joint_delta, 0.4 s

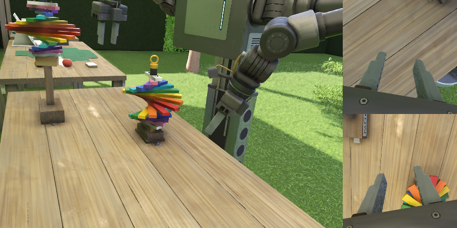R joints 126 14 -115 114 -71 26 89, 463 -149 308, 1 -16 -99, -99 -10 1, 42. L joints 101 68 -125 135 -44 -13 -95, 383 294 133, 19 -38 -91, -89 -45 0, 42. Torso joints 775. Base. Camera 952 721 427, -64 -68 -36, -74 66 9

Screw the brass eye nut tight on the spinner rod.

R495512488506495484489500 L500501500500500500500500 B500500500
